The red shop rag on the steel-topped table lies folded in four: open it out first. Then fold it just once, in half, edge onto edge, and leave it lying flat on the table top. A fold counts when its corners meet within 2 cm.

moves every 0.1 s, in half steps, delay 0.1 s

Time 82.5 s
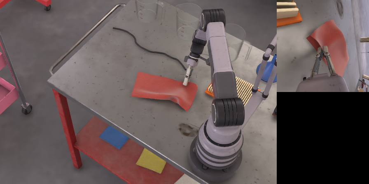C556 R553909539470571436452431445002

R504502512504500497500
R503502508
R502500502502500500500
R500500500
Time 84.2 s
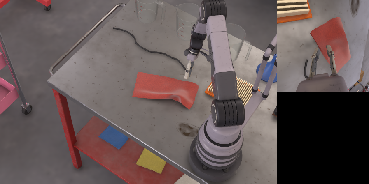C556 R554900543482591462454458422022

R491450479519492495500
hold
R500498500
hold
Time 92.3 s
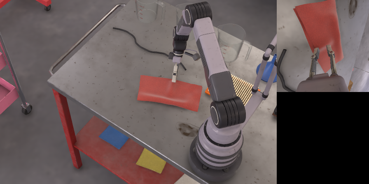C556 R540903541488586451475450417023

R504512524479502509500
hold
hold
hold
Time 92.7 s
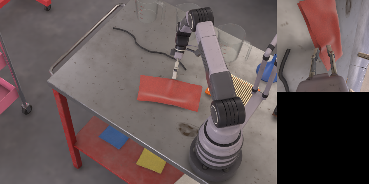C556 R541905545482579441477438425023

R497510496
R495520495
R494520489
R495510485
R495502483
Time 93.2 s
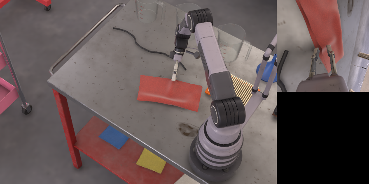C556 R540908544482579441477438425023

R495498485
R498498488
hold
hold
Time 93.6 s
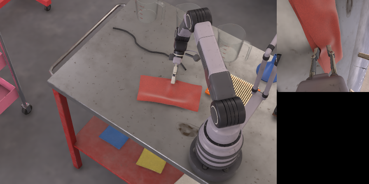C556 R539908541482579441477439425023

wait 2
R501504504500500500488
R501506508500500500476
R501508508
R501508506
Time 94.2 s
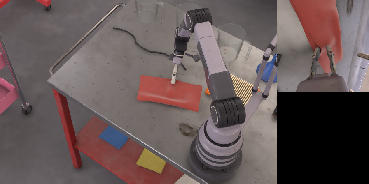C556 R539908542482579441477439425017

R501506504
R503502504
R503500508
R504502512
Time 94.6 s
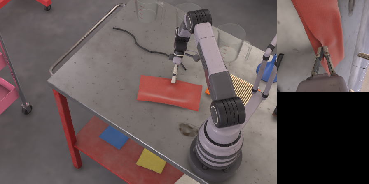C556 R539909543482579441477438425002

R505502515502500500500
R505502517504500499500
R505502517506500499500
R505502515506500499500
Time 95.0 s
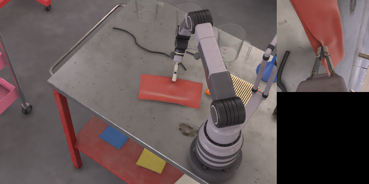C556 R540909546482579442477439424002

R502502510
R501502504
hold
hold
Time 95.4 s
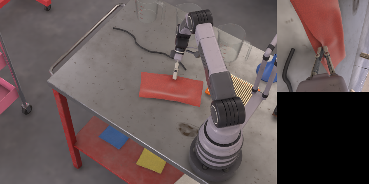C556 R541910548483581444476441423002

R500492500496500501500
R500484502494500501500
R501486508
R502494512498500502500
R505500515
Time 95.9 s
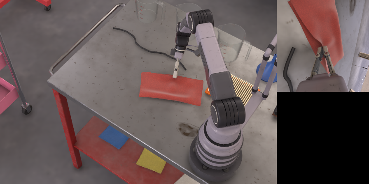C556 R541907548482579442477439424002

R505500515
R504500510
hold
R500500500
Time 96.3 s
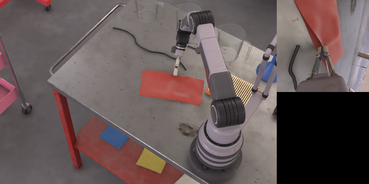C556 R542907551482579441477439424002

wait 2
R496500501
R492500501
R490500502
R492500501
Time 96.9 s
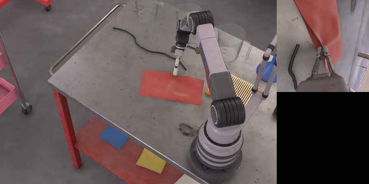C556 R541907551482579441477439424002

R494500501
hold
hold
hold
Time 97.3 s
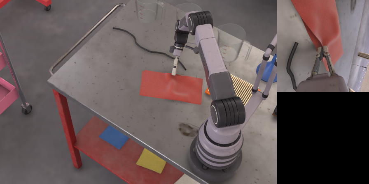C556 R540907552482579441477439424002

R499500496500500500512
R501500492500500500519
R501500494506500497500
R500502502512500496500
R502500512519500495500
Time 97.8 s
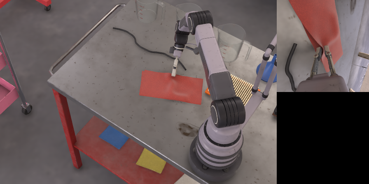C556 R540907550482580442477440424013

R505494517525500494500
R504472514529500491500
R501446506531500491500
R499424492533500491500
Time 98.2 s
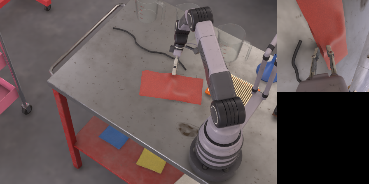C556 R541905553486589456474454415021

R495418483531500491500
R495444485519500493500
R497478492
R500498498
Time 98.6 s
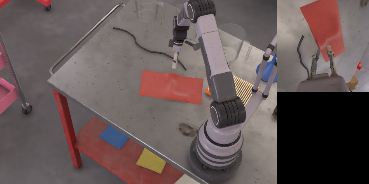C556 R540891551492597475472474408021

R500500500500500500500
hold
hold
R492516485510492498506
R485534470520484497513
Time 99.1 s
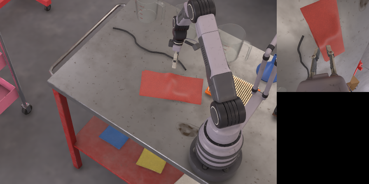C556 R540891551492597475472474408021

R484542464524480496500
R487542472524480496510
R491544479524480496500
R492544485522482496500
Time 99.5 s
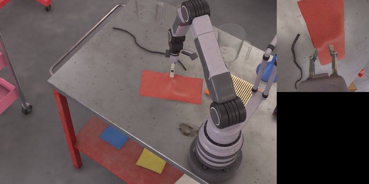C556 R537898545497599490483489402035

R492542491514488498500
R495538497506496499500
R498532500
R498524500
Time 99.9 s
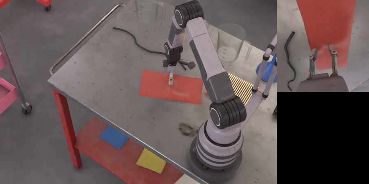C556 R536907543500600500492500400035

R498518500
R498514500
R498508500
hold
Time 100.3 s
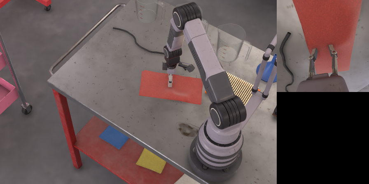C556 R535911543500600500491500400035

hold
hold
R500488500
R502468500498500500505
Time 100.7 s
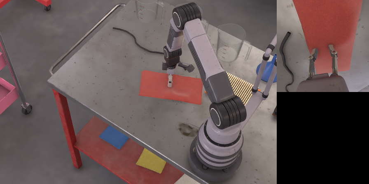C556 R535911543500600501491501400035

R504436499
R506410499500500500515
R512396498
R520394497500500500514
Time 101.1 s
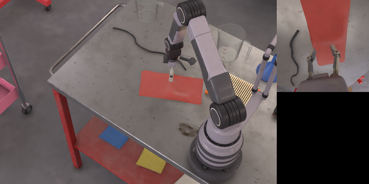C556 R536897543500600500491500400049

R525396494
R527406494
R519442495
R508478499
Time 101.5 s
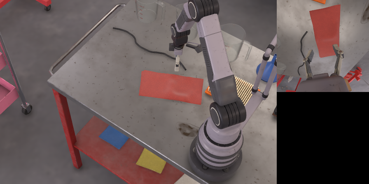C556 R541876541499600501491501400060

hold
hold
hold
hold
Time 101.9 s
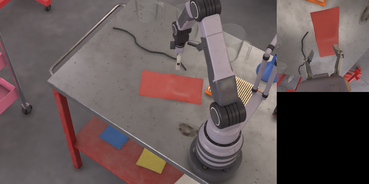C556 R541875541500600500491500400060

hold
hold
hold
hold
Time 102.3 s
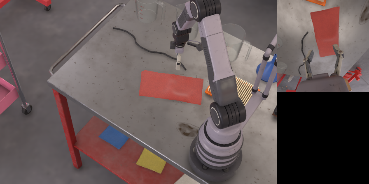C556 R541875541500600500491500400060

done
